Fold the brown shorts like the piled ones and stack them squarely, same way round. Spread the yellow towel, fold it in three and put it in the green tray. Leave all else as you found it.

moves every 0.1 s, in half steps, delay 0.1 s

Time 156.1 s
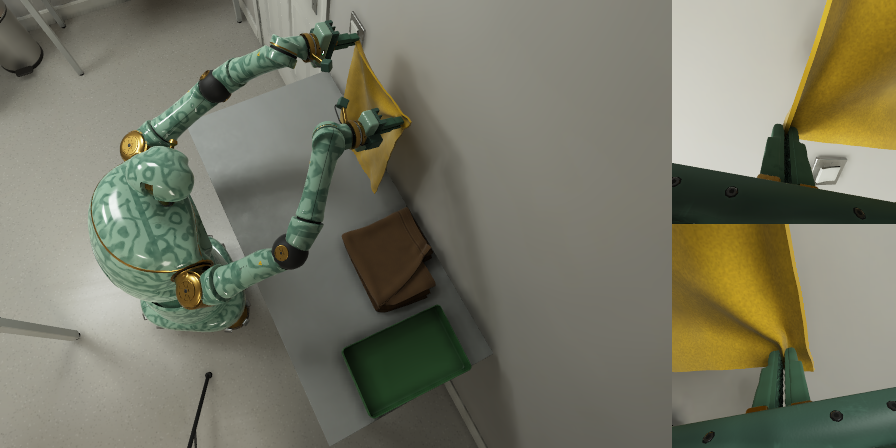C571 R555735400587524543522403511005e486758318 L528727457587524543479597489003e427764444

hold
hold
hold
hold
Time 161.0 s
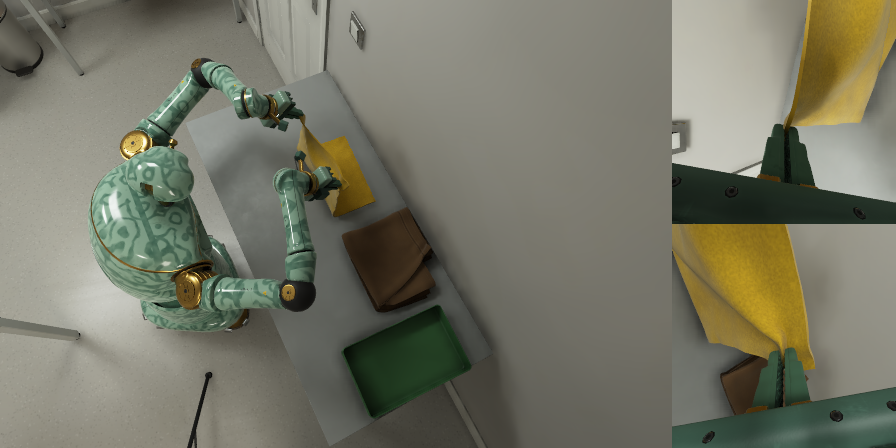C571 R517797381563572531564430532005e491765293 L488790437562572531436570468003e413784471

R483518491497500506500 L482518489497502506500
R487512493498500504500 L487512493498500504500
L494506497
hold
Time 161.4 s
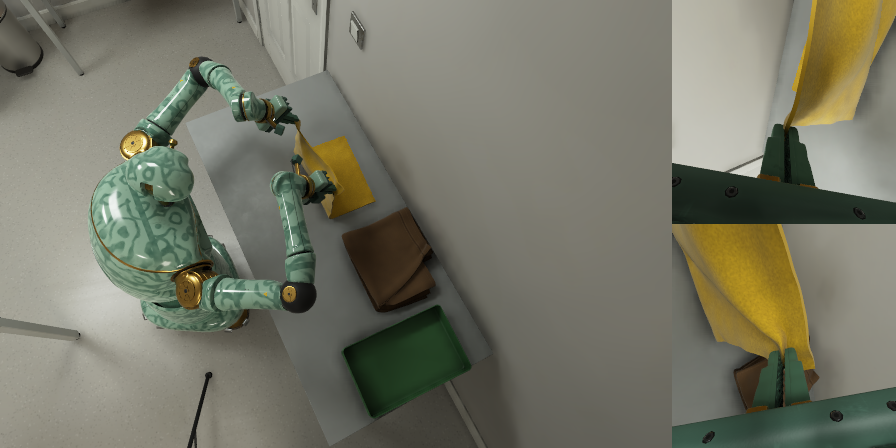C571 R515800380560574530566433533005e491765292 L485793435561574530434568467003e412784472

L499500498499500503500
hold
hold
hold
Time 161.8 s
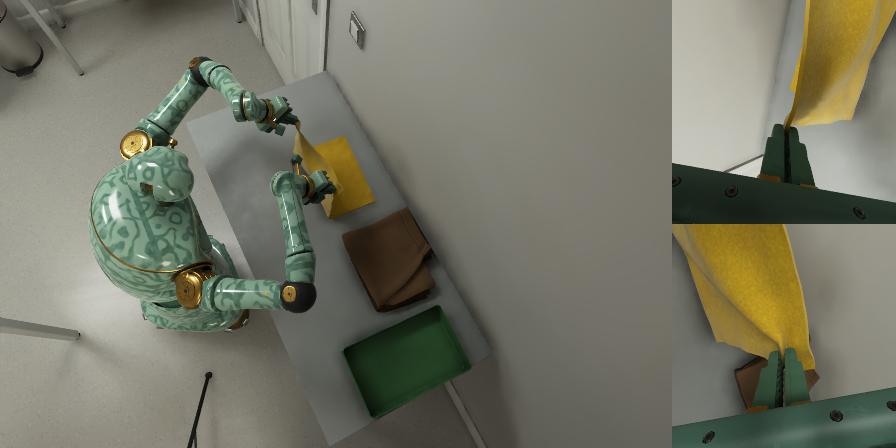C571 R515800380560574530566433533005e491765292 L485793435560575530433567467003e412784472

R499500498
hold
hold
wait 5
R494504497499500503500 L494504497498500501500
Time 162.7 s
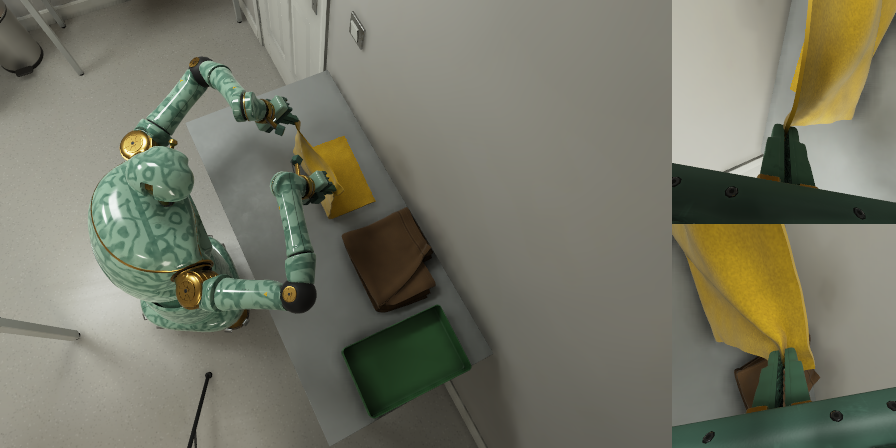C571 R515800380560574530566433533005e491765292 L485793435560574530433567467003e412784472

R488510495498500505500 L487510493498500504500
R483518491497500506500 L480516493497500506500
R480524489497500506500 L475522489497500506500
R474530487496500509500 L469528485496500509500
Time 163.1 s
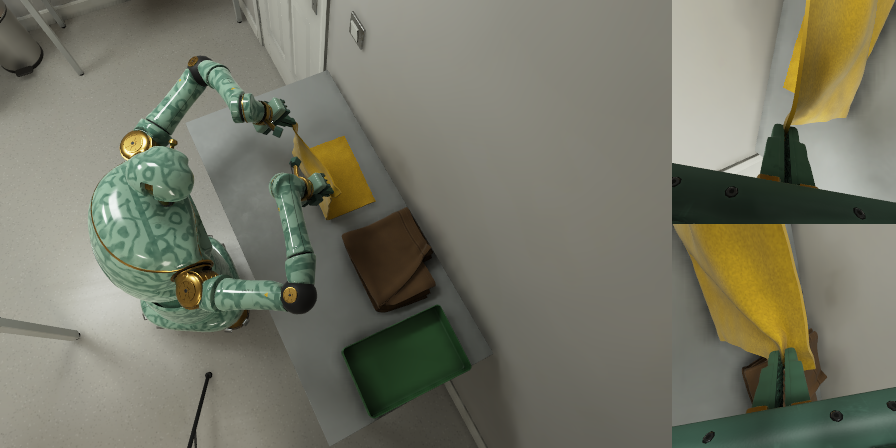C571 R512804378557577529569436534005e491766291 L481797434557577528431564466003e410783473

R471534485495500512500 L463534484495500512500
R468536484493500513500 L463534484493500513500
R468536484493500511500 L463534484493500513500
R471534485494500510500 L463534484493500511500
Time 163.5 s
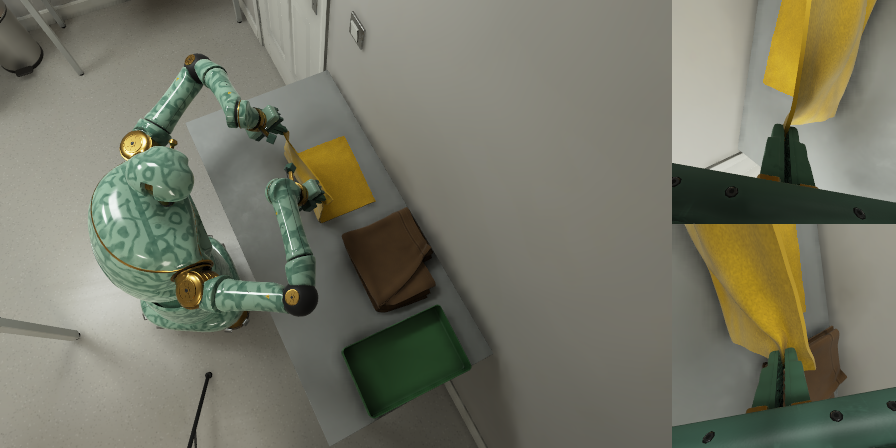C571 R505812375551583525574444537005e492769291 L474805431550583525426556463003e407783474

R471534485495500512500 L463536484493500511500
R468536484493500513500 L462536482493500513500
R468536484493500513500 L462536482493500513500
R468534484493500513500 L463534484495500512500e498510504
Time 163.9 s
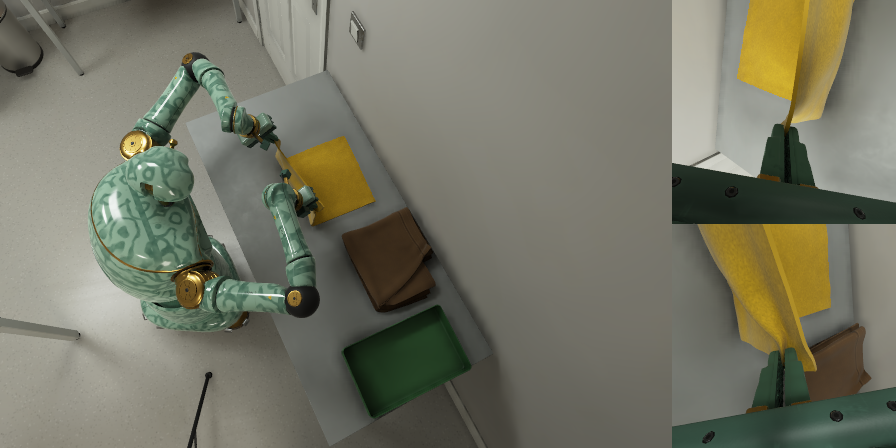C571 R499820372543588522579452539005e493772290 L466813427543588521422548461003e405784476

R471534485493500513500 L465534483493500513500
R471534485493500513500 L465534483493500513500
R468534484493500513500 L463536484493500513500
R468534484493500513500 L462536482494500515500
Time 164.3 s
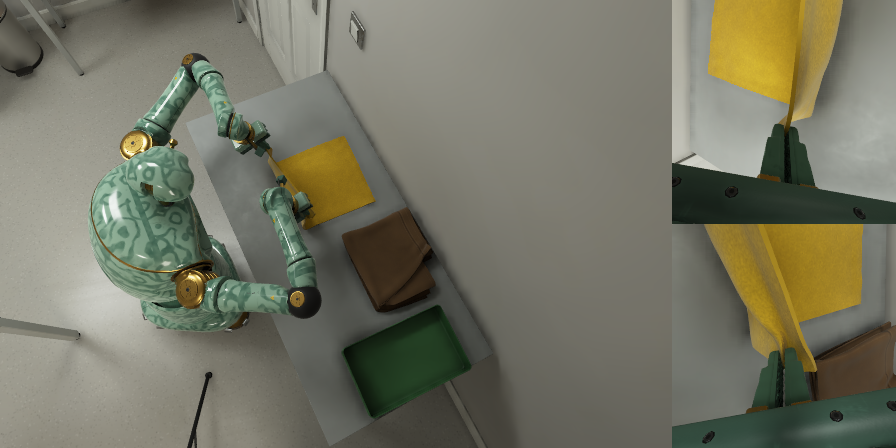C571 R492828368535592517583461541005e495775290 L458821424535592517418539459003e405786477

R470534483493500513500 L463536484493500516500
R470534483493500513500 L465534483492502514500
R468534484493500513500 L463536484492500514500
R468532484492500514500 L462536482493500513500
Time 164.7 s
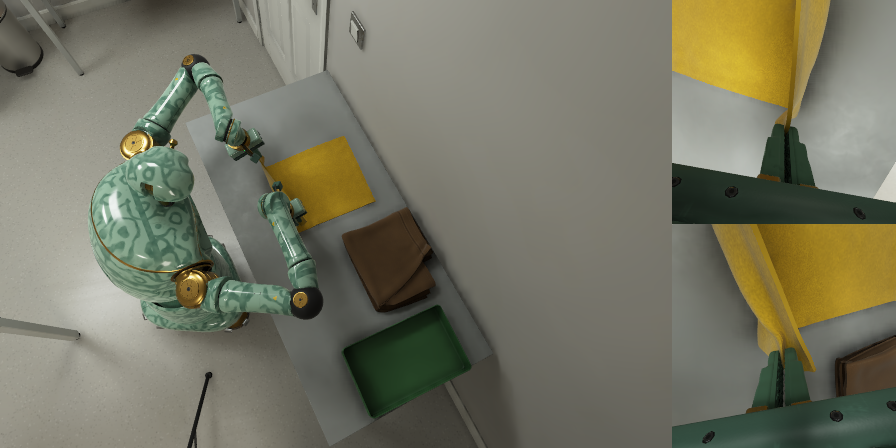C571 R486836365526596513586471543005e496779290 L451829420525596512414528457003e404789478

R469532485493500516500 L462536482493500513500
R469532485494500515500 L465534483493500513500
R471530485493500513500 L465534483493500516500
R471528485492500514500 L462534482493500516500e503528501
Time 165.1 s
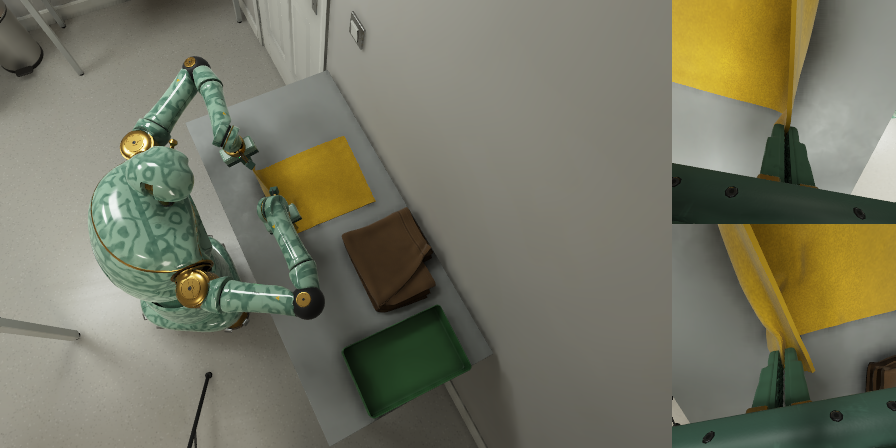C571 R479843362516598508588482544005e497783290 L443837417516598508412517456003e404792478

R471528485493500516500 L462534482493500516500e503528501
R472526486493500516500 L464536481493502516500
R473524485491500517500 L464536481491500517500
R474524487491500517500 L462534482491500517500
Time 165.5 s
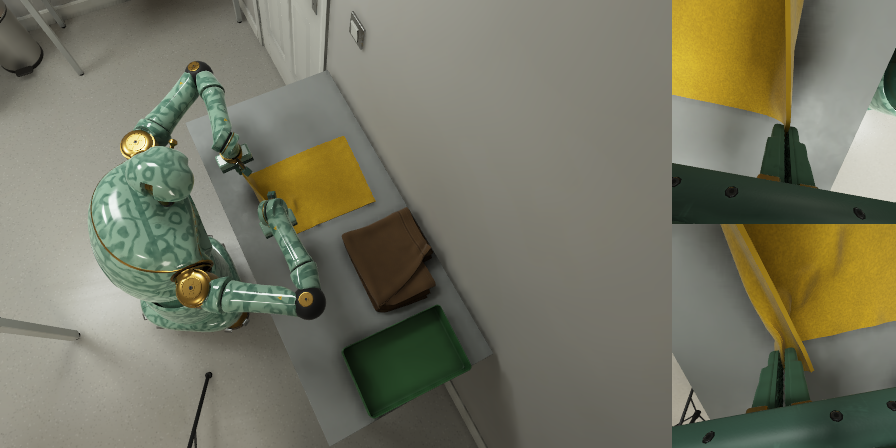C571 R473849359504600502589496545005e498788291 L435845413504600502411504455003e404798478

R472524486491500517500 L462534482491500517500
R473522485491500517500 L464534481491500517500
R474522487493500516500 L465534483491500517500
R478520489494500515500 L469530485493500516500
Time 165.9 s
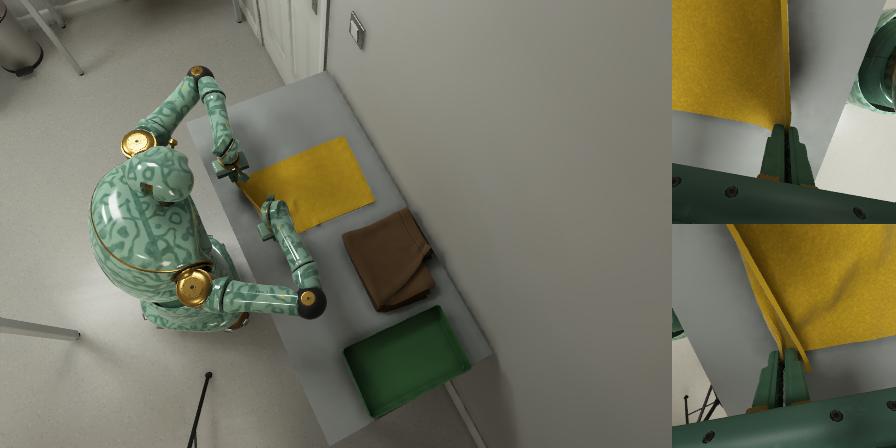C571 R468854356492600496589509545005e499792292 L427853409492600496411490456003e404804479

R481516490495502512500 L474524487495500512500
R486512492495502507500 L480518489495500507500
R490508494496500505500 L484514493496500505500
R494504497498500504500
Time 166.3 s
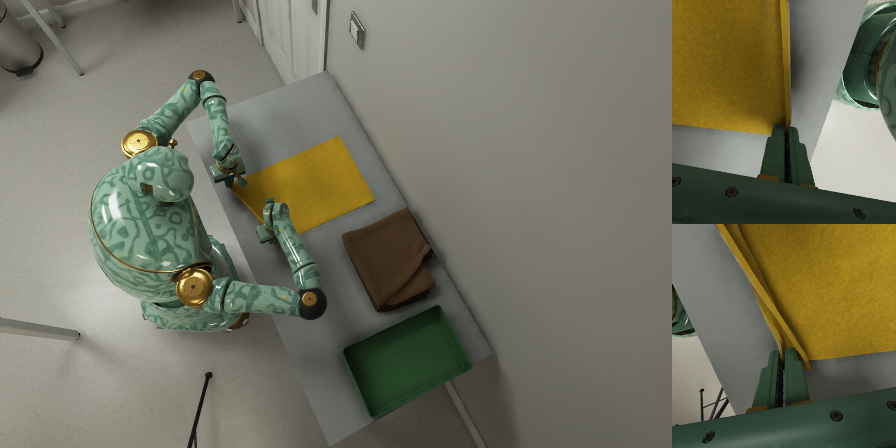C571 R465857355485599493588517544005e499795292 L423857407485599492412483456003e403809478

R496502498 L497500499501500502500
hold
hold
R497496499 L500492500
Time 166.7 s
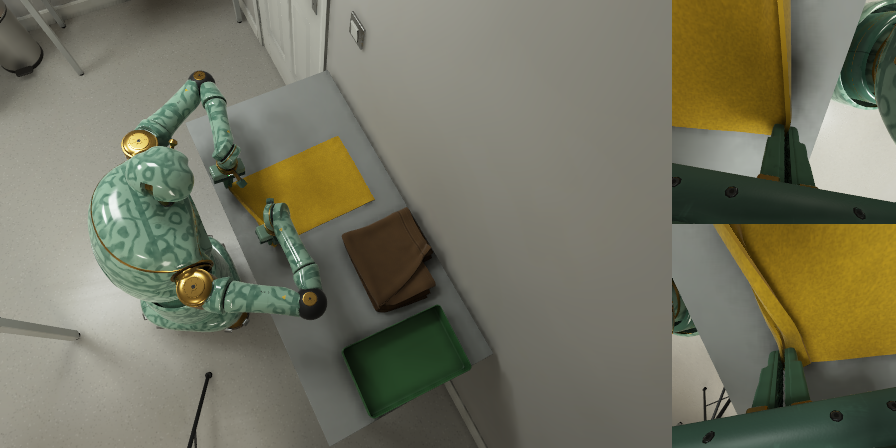C571 R464857354484598492588517543005e499795292 L423857407485599492412483456003e404809478

R496490498501500497500 L501484502501500497500
R493486495502500496500 L501476502502500496500
R490482494502500496500 L503470501502500496500
R490476494502500495500 L503462501502500496500e504472500
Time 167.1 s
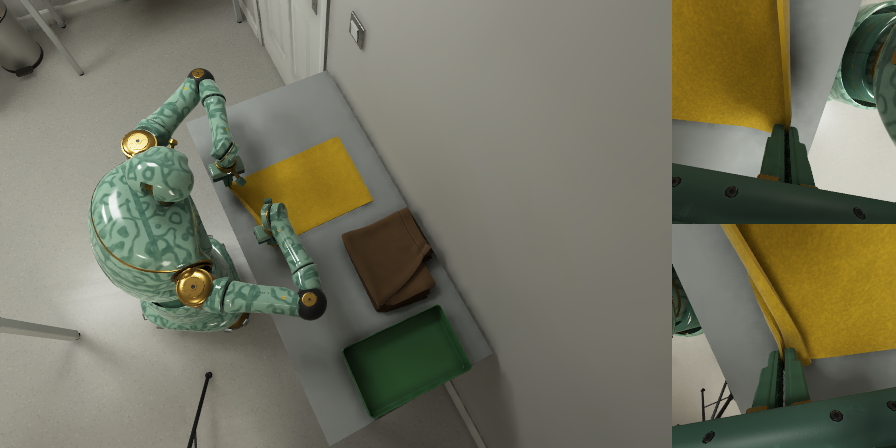C571 R463855354487599494589515544005e499794291 L423853407487599494412486456003e404804478

R490472494503500494500 L504456502503500494500e503468498
R488470495503498494500 L504452502503502494500
R488470495503500494500 L503452501503502494500
R491468496502500492500 L503452501503500494500
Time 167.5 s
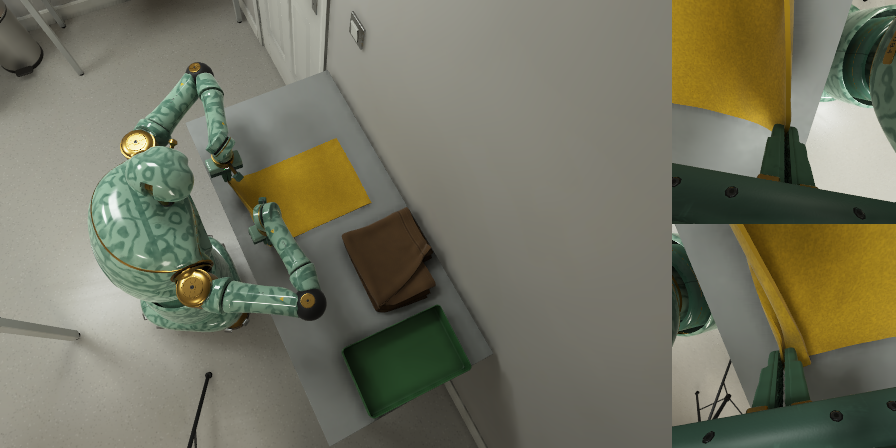C571 R461848352492600496589509544005e498790291 L424843408492600496411491456003e404796478

R491466496504500491500 L503454501503500494500
R491466496503500494500 L503452501505500493500
R491466496503500494500 L503452501505500493500
R493464495503500494500 L503452501503500494500
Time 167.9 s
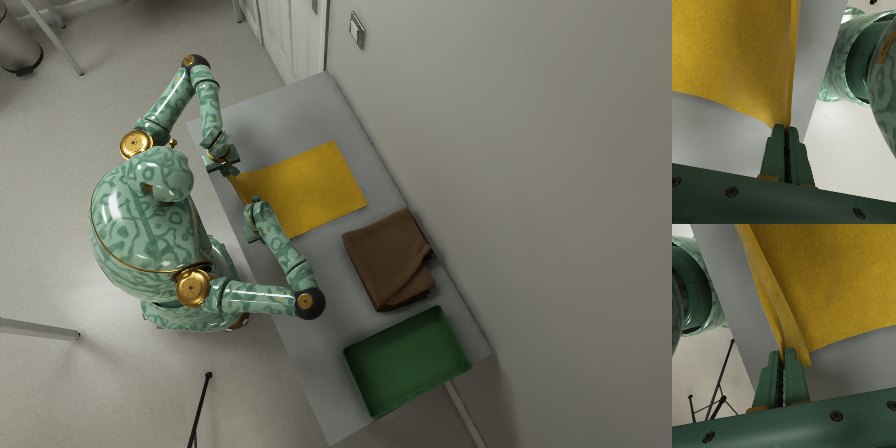C571 R459841352497600499590503544005e497785290 L425832408498600499410497456003e404786477

R495460498503500494500 L501452502503500494500
R496460498503500494500 L501454502503500494500
R496458498503500494500 L503454501503500494500
R496456498503500494500 L503452501503500494500e493470495
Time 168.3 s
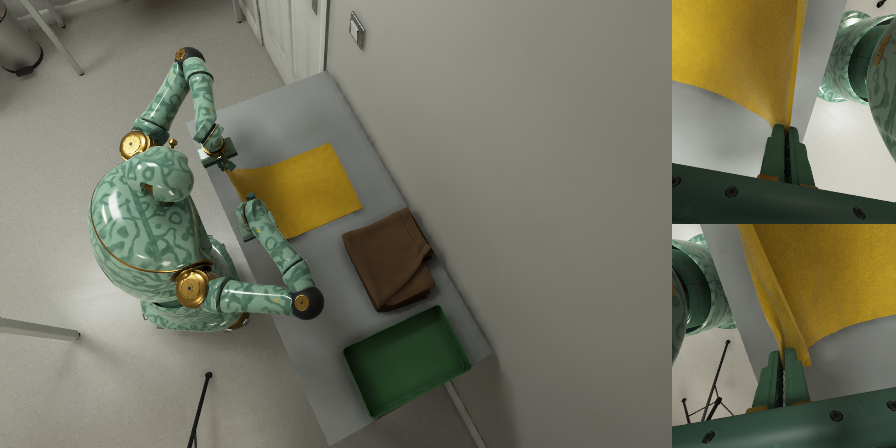C571 R458832351502600502590497544005e496779290 L425822408502600501410503456003e401777476

R497456499503500494500e487464498 L501452502503500494500
R498458501502500495500e492466498 L500458500503500494500
R497464499502500495500 L500466500
R499474498 L500474500501500497500e482468492
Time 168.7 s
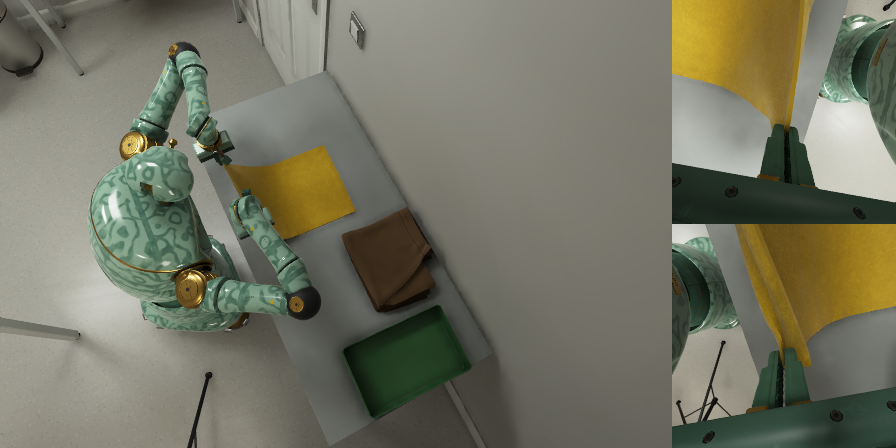C571 R457824351507600504589492544005e494773289 L426813408507600503410507456003e399771475

R502480499 L501480502501500497500e474464494
R500488500 L500488500
L499496498501500497500
hold
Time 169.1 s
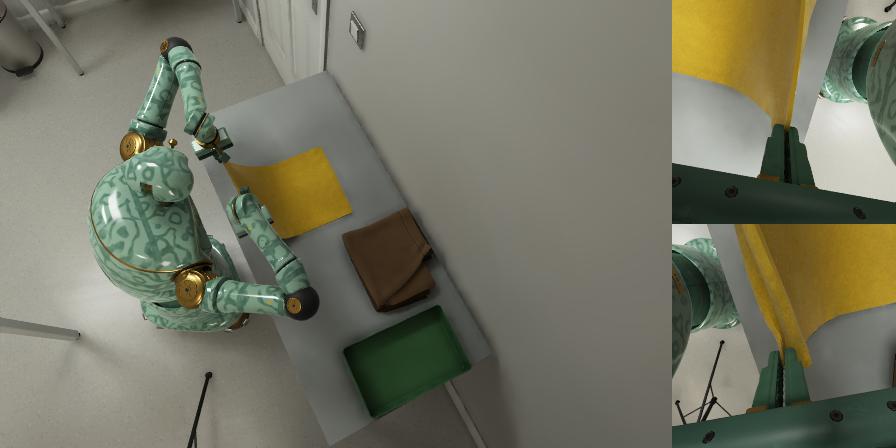C571 R458821351507600504589492544005e493771289 L426810408508600504411509456003e396766474

R500500500501500497500
hold
hold
hold
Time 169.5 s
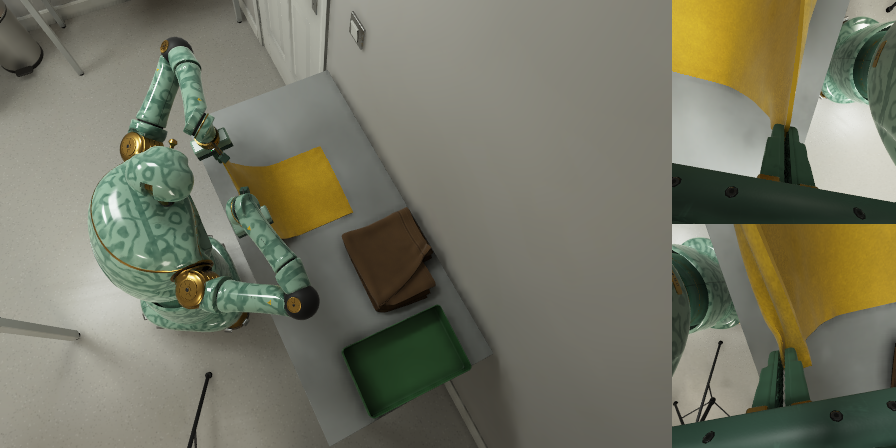C571 R458821351508600504589491544005e493771289 L426811408508600504411509456003e396766474

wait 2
R497504499 L501504502
R498512501501500502500 L502512503499500503500
R499520503499502503500 L504520507498500505500
R498526504 L508526509498502505500
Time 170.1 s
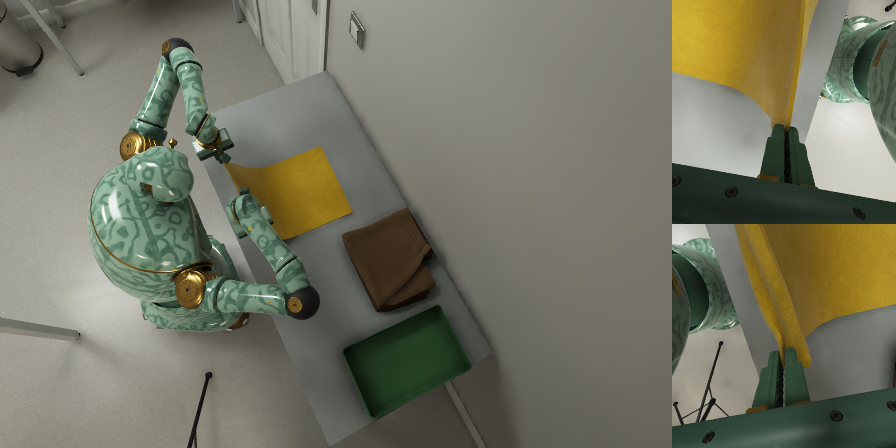C571 R458824351507600504590492544005e494773289 L427813409506600503410507456003e397768475

R498530504499502503500 L510532510498502504500
R498534505498502505500 L513536511497502506500
R500532504498502504500 L516536512497502506500
R505528504498502504500 L519534512497502506500
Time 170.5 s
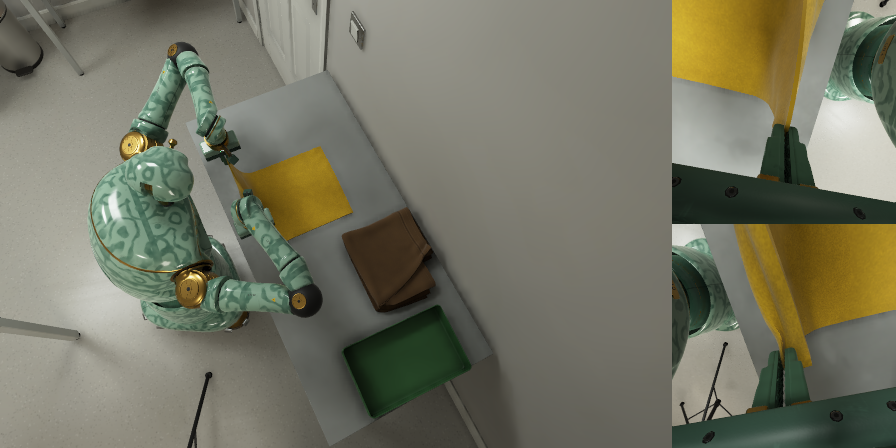C571 R458831353504600502590495542005e496777292 L430821412501600501410501457003e399776477

R507526505498502504500 L519532512497502506500
R513524507499502503500 L521530513498500508500
R518522508500500504500 L525530516496500509500
R523520512498500505500 L527528515495500507500
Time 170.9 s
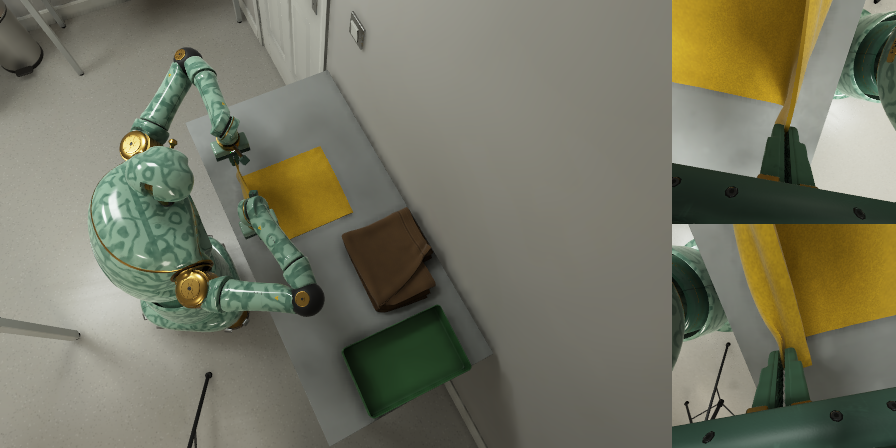C571 R460836354501600501591498542005e497780292 L434827414495600498409495458003e400781478

R524518514498500504500 L527528515497500506500
R524518514498500504500 L525528516498500508500
R523518512498500504500 L525528516496500509500
R522518511499500503500 L527528515496500509500
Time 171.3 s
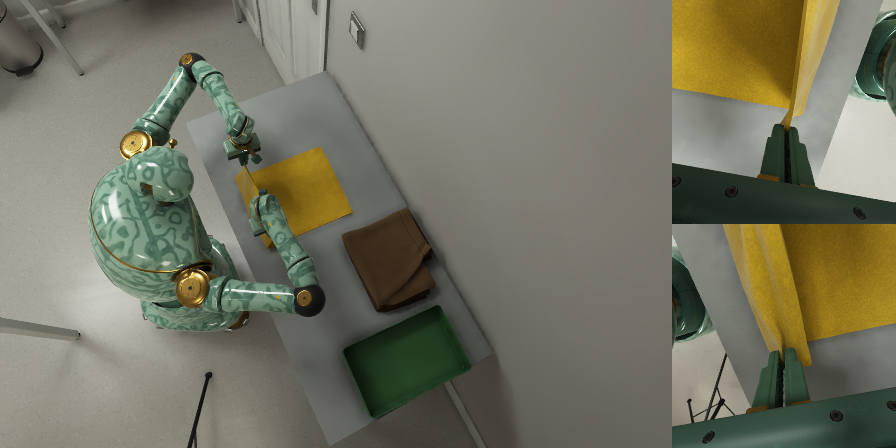C571 R466841357497600499591503542005e498784292 L441834418488599494410487458003e403789478

R519518510499500503500 L527528515496500509500
R518518508499500503500 L526528513498500508500
R517518509499500503500 L524528514497500506500
R517516509498500504500 L526528513495500507500
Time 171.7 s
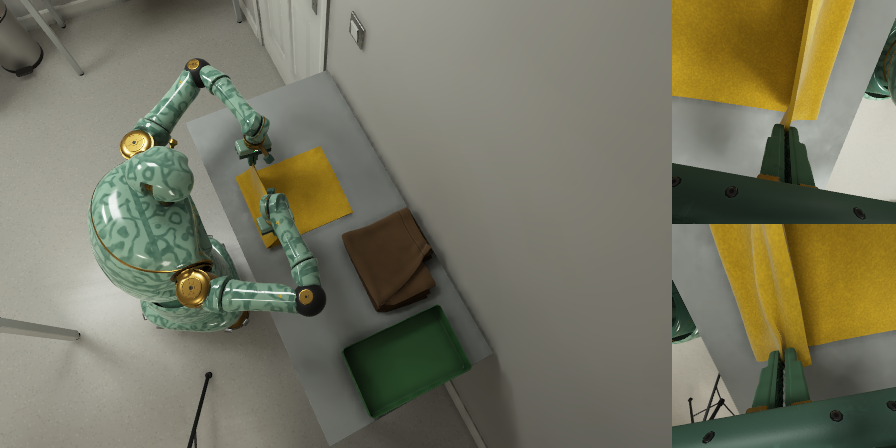C571 R470844359495600498591505542005e498786293 L446840421482598492411480459003e405793478

R517516509498500504500 L527528515496500509500
R519518510499500503500 L527528515498500508500
R519518510 L526528513498500508500
R519518510499500503500 L526528513496500509500e517528490
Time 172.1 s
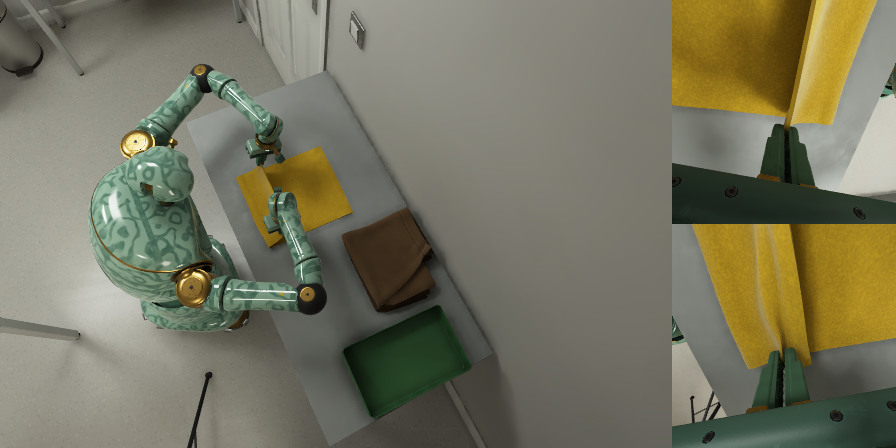C571 R475849362493600497590508542005e499789294 L453847424474596489413472460003e409799475

R519518510 L526526513495500507500
R521518509 L528526514497500506500
R517516506 L525522511497500506500
R515514506500500500500 L519518510498500505500
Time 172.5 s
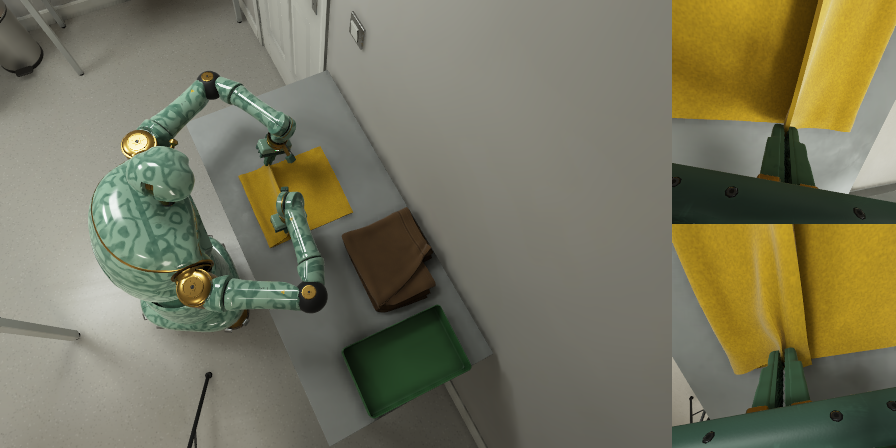C571 R479853364491600496590509542005e499791296 L459853427469594485415465461003e413803473

R510510506 L516514507498500505500
R506506503 L509510504
L504504502
R500500500 L500500500
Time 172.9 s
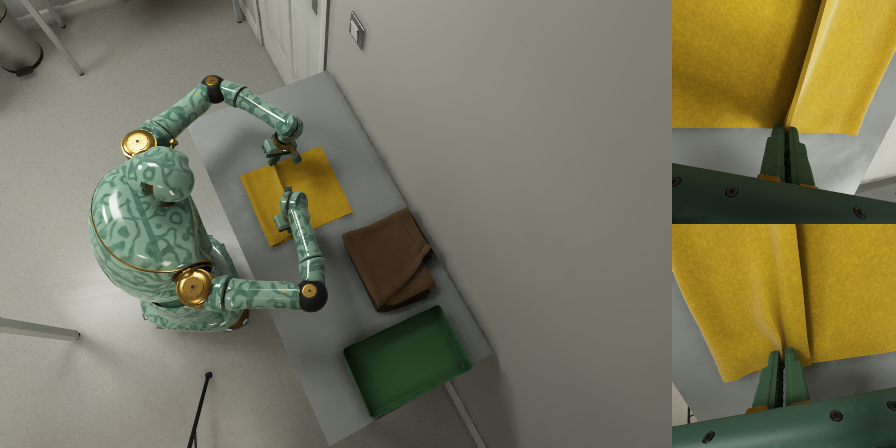C571 R481855365491600496590510542005e499792296 L462855428466593484416463461003e415805471

R499500498498500501500
hold
hold
hold
R501498502 L500498500
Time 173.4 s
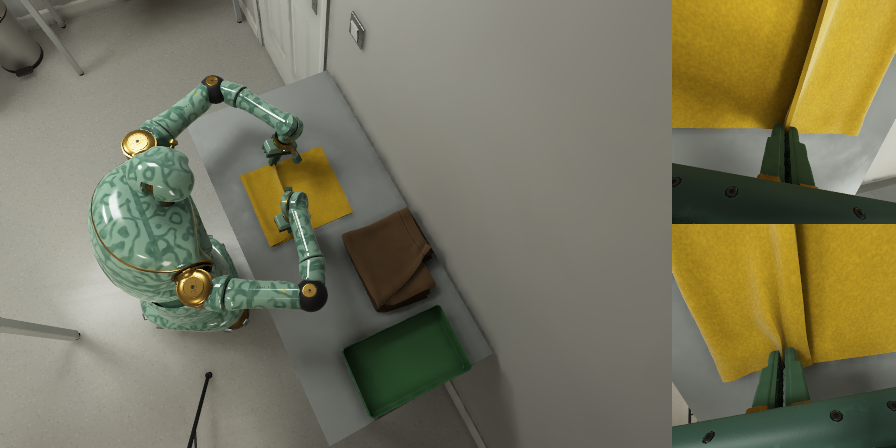C571 R481855365491599496590510542005e499792297 L462855428466593484416463461003e415805471

R504498502 L504498502
R506498503 L506500503
R508500502 L506500503
R509502504 L506500503
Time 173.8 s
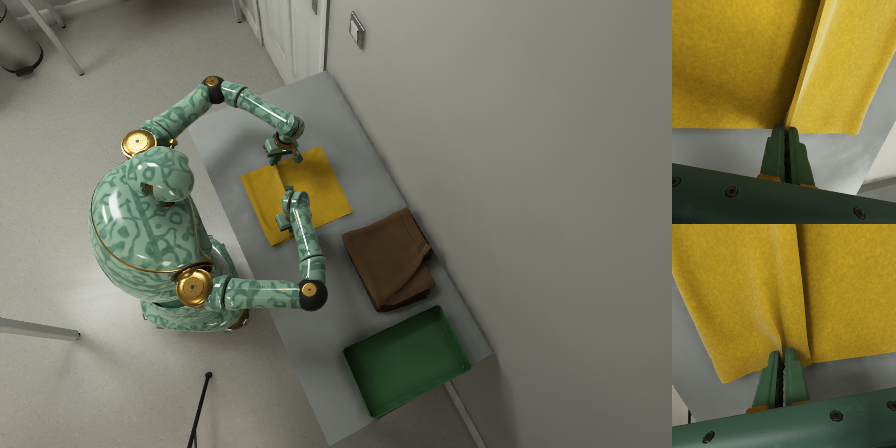C571 R482855365491599495590510542005e499792297 L463855429466593484416463461003e416805471

R512502505 L509500504
R512502505 L510502506
R512502505 L510504506
R510504506 L508506502
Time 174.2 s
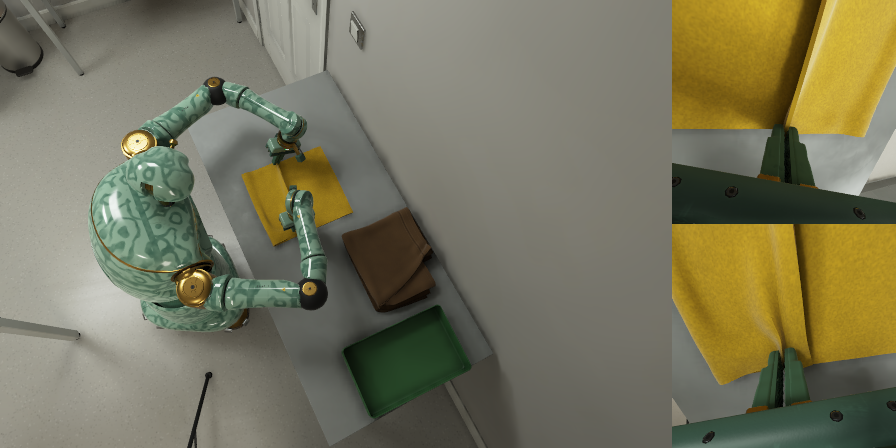C571 R485856367491599496590510542005e499792298 L465856430466593484416463461003e417805469

R507504505 L506506503
R505504502 L504504502
R503504501 L503502501
hold
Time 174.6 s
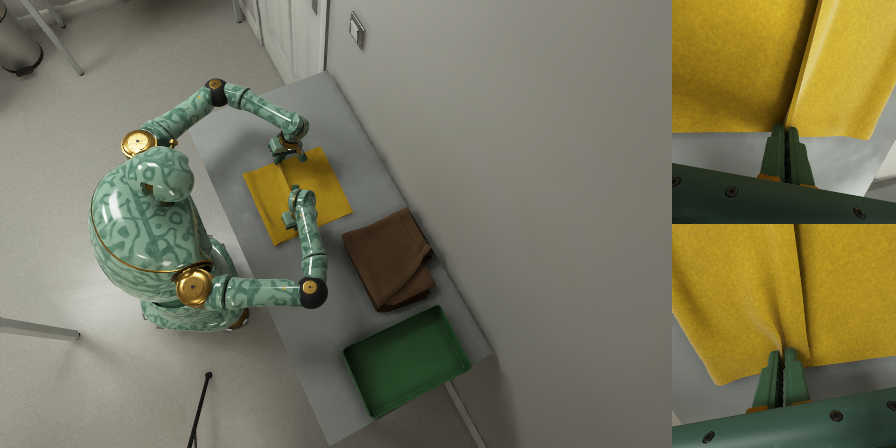C571 R487857367491599496590510542005e499793299 L467857430466593484416463461003e418806469

L500500500
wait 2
R500498500500500500515 L501498502500500500517
R500498500500500500522 L504498502500500500524
R500498500
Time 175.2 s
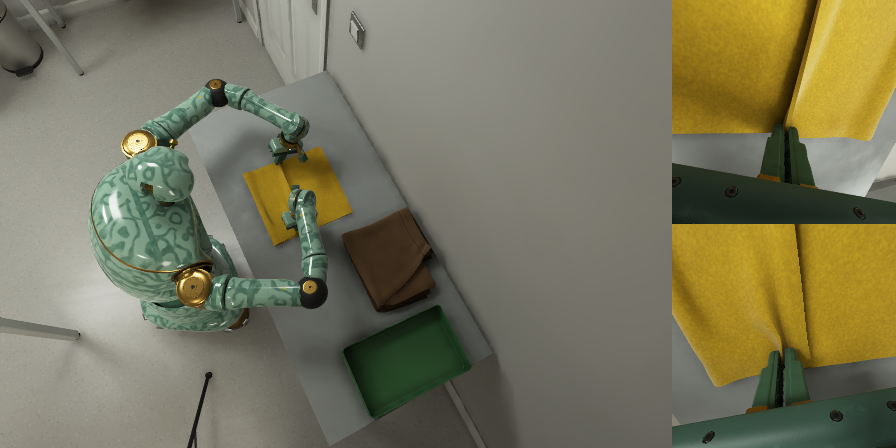C571 R487857368491599496590510542024e499793299 L467857431467593484416463461025e418806469

R500496500500500500507 L503498501500500500507
R500496500 L503498501
R500496500 L503496501
R503488501 L504488502502500499500
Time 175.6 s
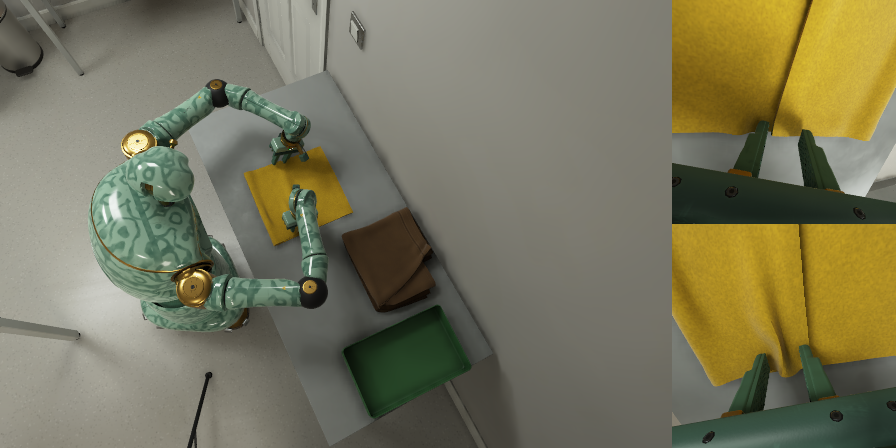C571 R487856368491599496590510542034e499793299 L468857431466593484416463461034e419806468

R503476501 L506480503502500496500
R505466502501502497500 L509470504502500492500
R511462503 L513464507505500488500
R520464507502500496500 L522466511507500487500
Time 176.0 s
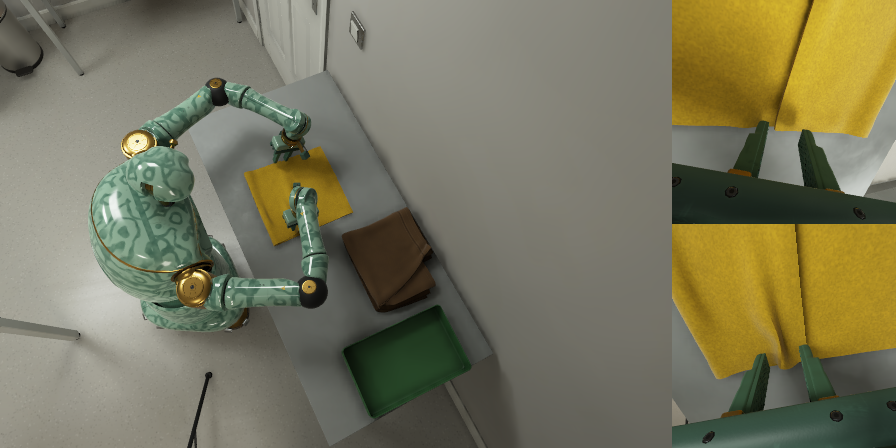C571 R488851368492600496591509541034e499789299 L470852432470594486414467460034e419802469

R524472510 L525474511506500490500
R517484506 L517484506503500494500
hold
hold
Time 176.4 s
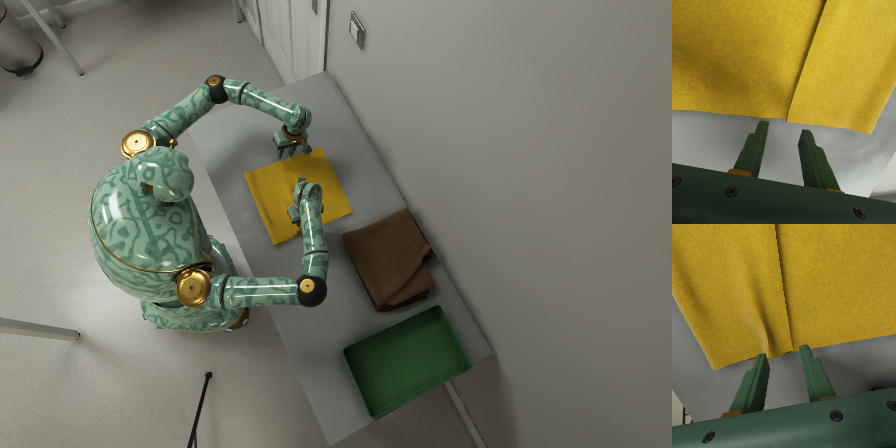C571 R492846370493600497591508542034e499787299 L474847434477597489412474459034e419800468

hold
R524492510501500497500 L516492507503500494500
R548484519502500496500 L534484515506500490500
R558484525502500496500 L542484518505500488500
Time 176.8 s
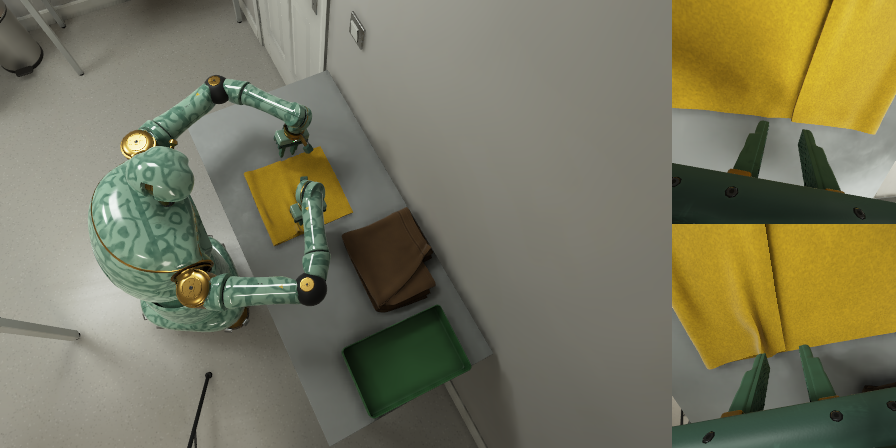C571 R497845372494600498591506542034e498786301 L478846435480598491411478459034e421799467

R560488526502500495500 L542488518507500487500
R560492526 L542492518507500487500
R558496525502500495500 L542496518505500488500
R557502523 L541502516506500490500
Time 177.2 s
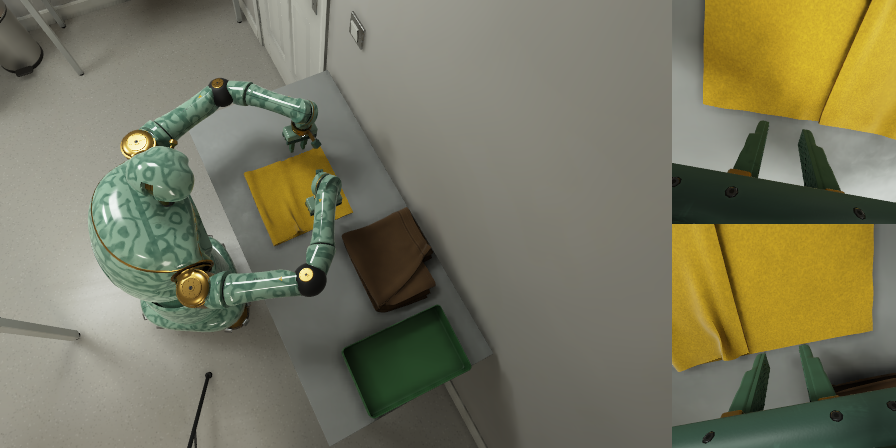C571 R511843377496600498591504542034e498784307 L487844439489599495410488458034e424800464

R554508522502500496500 L539506517506500490500
R554512522502500496500 L540510519506500490500
R551516522 L539512517504500491500
R545518518500500496500 L536512514504500491500
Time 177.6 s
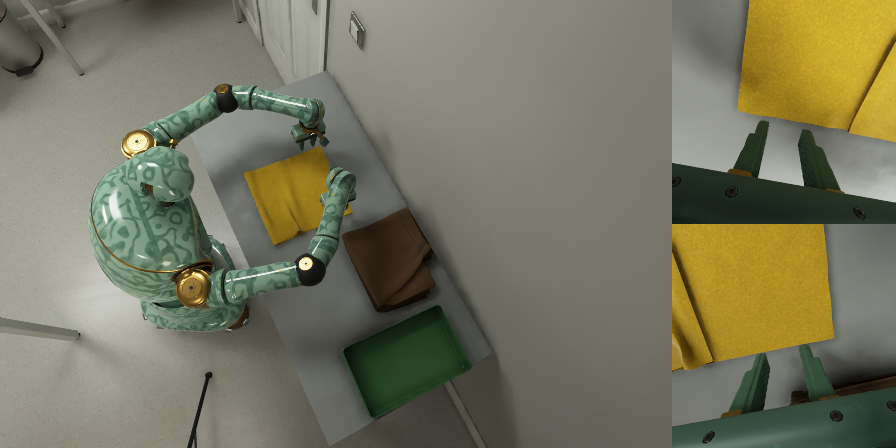C571 R523845382498600500591502542034e497787315 L496846443495600498409495458034e428802459

R537518516 L530514513504500491500
R527514512502500496500 L522510511503500494500
R520510507 L515508506502500496500
R509504504 L508504502
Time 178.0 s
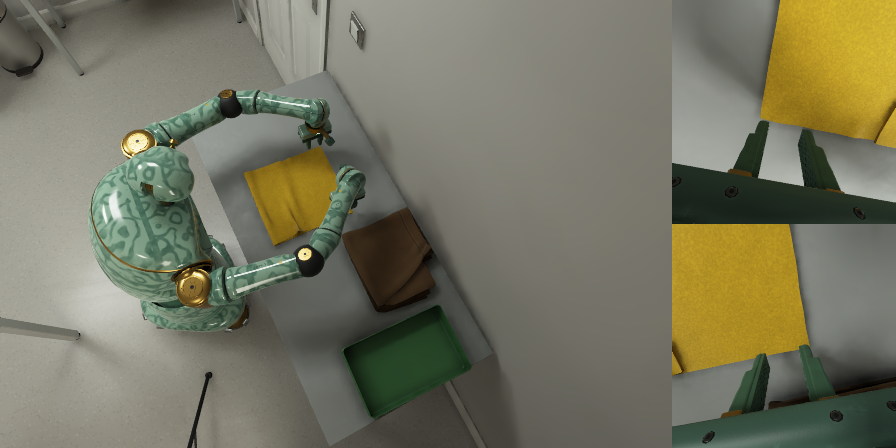C571 R529849385500600500591500542034e497789321 L502849445499600500409499458034e430804456

R501500502
hold
hold
R490496494
